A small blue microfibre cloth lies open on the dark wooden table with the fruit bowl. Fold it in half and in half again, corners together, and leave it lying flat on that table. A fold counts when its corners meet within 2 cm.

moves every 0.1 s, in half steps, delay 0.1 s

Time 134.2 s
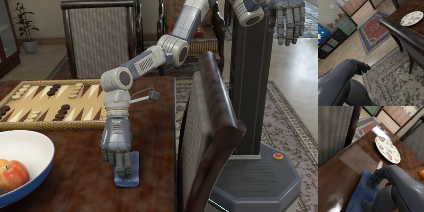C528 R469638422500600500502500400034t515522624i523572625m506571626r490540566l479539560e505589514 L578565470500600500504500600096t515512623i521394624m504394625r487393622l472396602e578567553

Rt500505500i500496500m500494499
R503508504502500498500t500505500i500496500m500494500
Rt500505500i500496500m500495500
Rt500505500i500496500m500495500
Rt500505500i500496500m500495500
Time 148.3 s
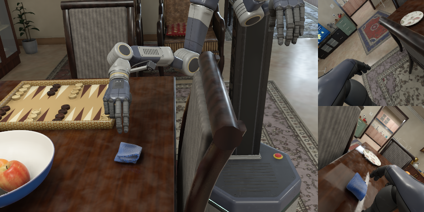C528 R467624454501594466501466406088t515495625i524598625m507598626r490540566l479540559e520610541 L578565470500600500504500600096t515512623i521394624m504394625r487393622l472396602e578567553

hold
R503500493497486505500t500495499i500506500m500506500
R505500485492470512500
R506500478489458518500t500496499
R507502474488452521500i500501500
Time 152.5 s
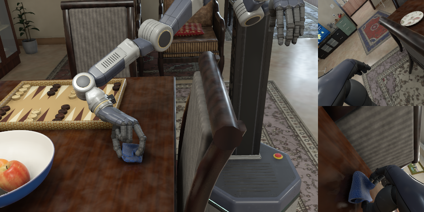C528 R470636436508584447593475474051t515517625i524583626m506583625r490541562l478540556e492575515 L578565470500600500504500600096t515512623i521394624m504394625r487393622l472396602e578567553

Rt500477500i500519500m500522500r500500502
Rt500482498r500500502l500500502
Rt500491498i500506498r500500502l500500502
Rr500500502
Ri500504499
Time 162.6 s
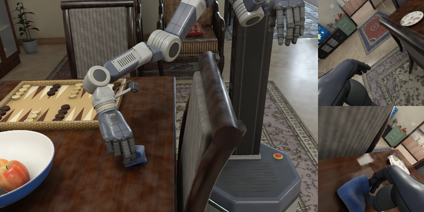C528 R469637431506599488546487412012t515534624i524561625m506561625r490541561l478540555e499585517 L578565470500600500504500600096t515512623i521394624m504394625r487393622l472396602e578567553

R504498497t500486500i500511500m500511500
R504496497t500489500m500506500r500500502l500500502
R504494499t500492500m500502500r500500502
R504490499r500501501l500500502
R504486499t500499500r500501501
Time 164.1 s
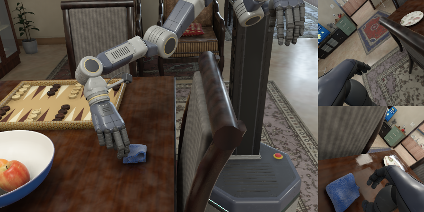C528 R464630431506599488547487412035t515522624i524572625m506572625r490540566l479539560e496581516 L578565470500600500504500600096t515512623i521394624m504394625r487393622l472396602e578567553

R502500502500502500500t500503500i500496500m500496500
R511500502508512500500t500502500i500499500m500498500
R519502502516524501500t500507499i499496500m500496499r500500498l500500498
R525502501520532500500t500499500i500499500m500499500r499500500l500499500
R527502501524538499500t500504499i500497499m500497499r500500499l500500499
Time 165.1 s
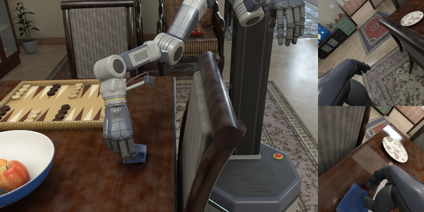C528 R471634431506599510511510401020t516530623i524565625m506566625r490541565l478539558e502588517 L578565470500600500504500600096t515512623i521394624m504394625r487393622l472396602e578567553

R502518502
R502512502l500500501
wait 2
R500500502
Rt500503500i500497500m500497500
Ri500496500m500496500
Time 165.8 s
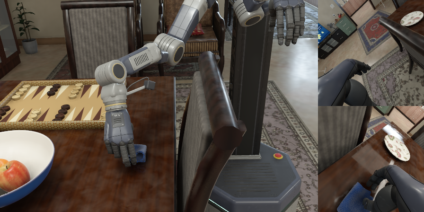C528 R471637432507599510511510401026t515527624i523568625m506567625r490540566l479539560e502589517 L578565470500600500504500600096t515512623i521394624m504394625r487393622l472396602e578567553

R502502502t500503500i500496500m500496500
Rt500503500i500496500m500496500
Rt500503500i500496500m500496500
Rt500503500i500496500m500496500
Rt500504500i500496500m500496500
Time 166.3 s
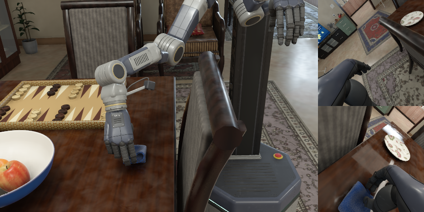C528 R471637432507599510511510401015t515531624i524561625m506560625r490540566l479539560e502589517 L578565470500600500504500600096t515512623i521394624m504394625r487393622l472396602e578567553

Ri500496500m500496500
Rt500504500i500495500m500495500
Rt500504500i500495500m500495500
Rt500505500i500495500m500495500
Rt500505500i500495500m500495500
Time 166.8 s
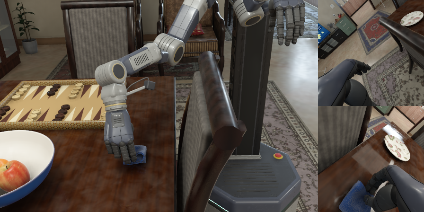C528 R471637432507599510511510401006t515534625i524555626m506554625r490540566l479539560e502589517 L578565470500600500504500600096t515512623i521394624m504394625r487393622l472396602e578567553

Rt500506500i500495500m500495500
Rt500507499i500494499m500494499
Rt500509499i500494498m500494499
R500502502t500508498i499496499m500496498
Rt501515496i498494498m499494497r500500498l500500498
Rt501520493i497492497m498491495r500500497
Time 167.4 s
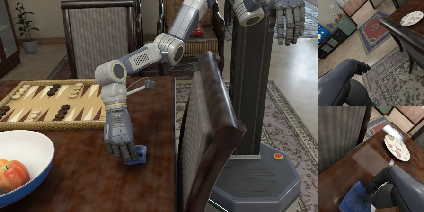C528 R471637432507599510511510401000t515536626i525550626m507551627r490540566l479539560e502589517 L578565470500600500504500600096t515512623i521394624m504394625r487393622l472396602e578567553

Rt501521493i497491497l501500497
Rm499490495r500500497
Rr500500497l501501497
Rr500500497
Rr500500497l500500498
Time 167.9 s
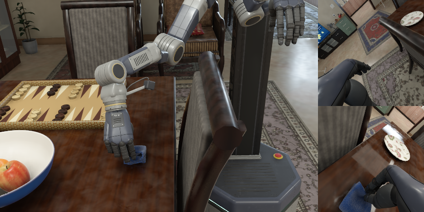C528 R471637432507599510511510401000t515536626i524548625m506550626r490540562l479540556e502589517 L578565470500600500504500600096t515512623i521394624m504394625r487393622l472396602e578567553

Rr500500497l500500498
Rl500500498
Rr500501497l500501498
Rl500501498
hold
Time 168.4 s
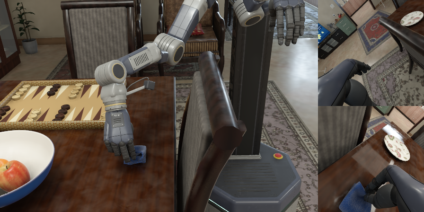C528 R471637432507599510511510401000t515536626i524548625m506550626r490541558l479540552e502589517 L578565470500600500504500600096t515512623i521394624m504394625r487393622l472396602e578567553

Rr499501499l500501499
hold
Rr500502499
R502498502e492494502
R502494502
R500490502
R502488502
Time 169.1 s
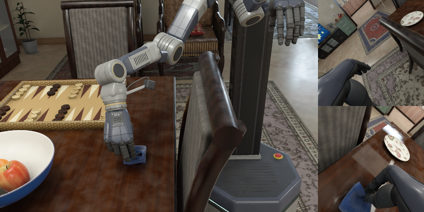C528 R471636432507599511511510401000t515536626i524548625m506549626r490543556l478542551e501588518 L578565470500600500504500600096t515512623i521394624m504394625r487393622l472396602e578567553

R502486502
R502488502
hold
hold
hold
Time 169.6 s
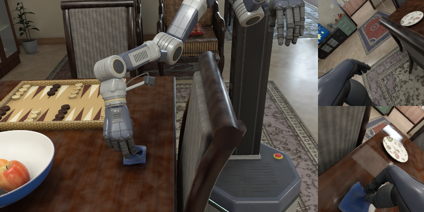C528 R471633432507599510511510401000t515536626i524548625m506549626r490543556l478542551e501588518 L578565470500600500504500600096t515512623i521394624m504394625r487393622l472396602e578567553

R508502498
R514504497
R518504496
R516504497
R510502498
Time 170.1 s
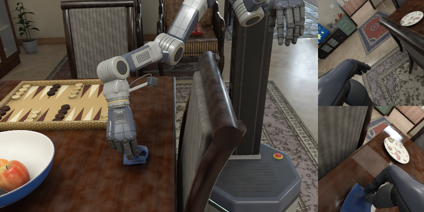C528 R474634431507599510512510401000t515536626i524548625m506549626r490543556l478542551e502589518 L578565470500600500504500600096t515512623i521394624m504394625r487393622l472396602e578567553

hold
R502500502
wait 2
R499492504
R496484509500502500500
R492482512500504500500
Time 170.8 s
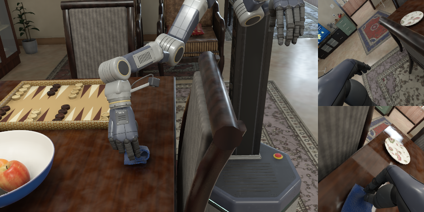C528 R474634431507599510512510401000t515536626i524548625m506549626r490543556l478542551e502589518 L578565470500600500504500600096t515512623i521394624m504394625r487393622l472396602e578567553

R491488514500506500500
R486492513500510500500
R484496511500514500500
R484498511500516500500
R484500511500516500500
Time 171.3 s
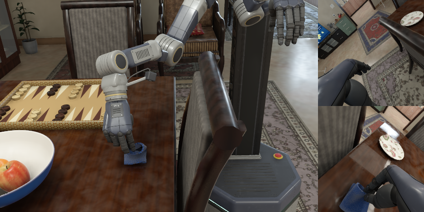C528 R471631433508599510503510401000t515536626i524548625m506549626r490543556l478542551e502590520 L578565470500600500504500600096t515512623i521394624m504394625r487393622l472396602e578567553

R491500508500510500500
hold
hold
hold
R502506500
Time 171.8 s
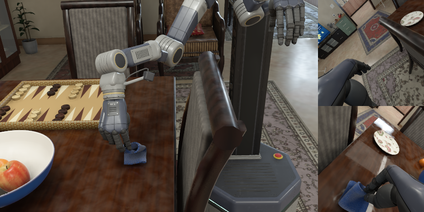C528 R468630435509599509496510401000t515536626i524548625m506549626r490543556l478542551e502591521 L578565470500600500504500600096t515512623i521394624m504394625r487393622l472396602e578567553

R502512500
R504512497
R503512495500498500500
R505510493500496500500
R507508493498494500500
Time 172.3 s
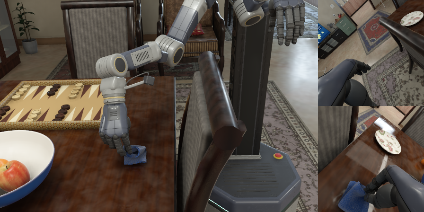C528 R469633434509599510497510401000t515536626i524548625m506549626r490543556l478542551e502591521 L578565470500600500504500600096t515512623i521394624m504394625r487393622l472396602e578567553

hold
R502502502
hold
hold
R502500500
Rt501513495i499500499m500498497r500499502l500499501
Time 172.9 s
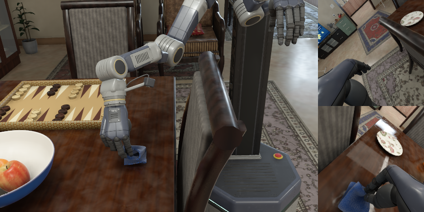C528 R469634433508599509499509400000t515536626i524548625m506549626r490543556l478542551e502591520 L578565470500600500504500600096t515512623i521394624m504394625r487393622l472396602e578567553

R502498498t500499498i500511501m500511499r500499503l500499503
R502498498t500489499i501519501m500517500r500498508l501497506
R504498497t500486499i500515499m499517500r500499505l501498507
R503498495t500488500i499513499m500512500
R501496496t500495500i499507500m500505500r500500502
